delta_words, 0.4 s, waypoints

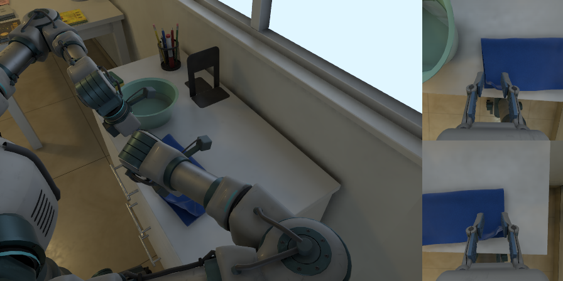R -49 586 416, 37 89 26, 58 0 -82, 34. L -198 586 584, 29 94 20, 57 0 -82, 34. Camera 1499, -2 71 70, 100 2 0

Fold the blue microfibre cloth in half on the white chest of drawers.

R left 28 up 113 near 39 tipnear 8 tipleft 11 L left 46 up 113 near 13 tipnear 5 tipleft 7
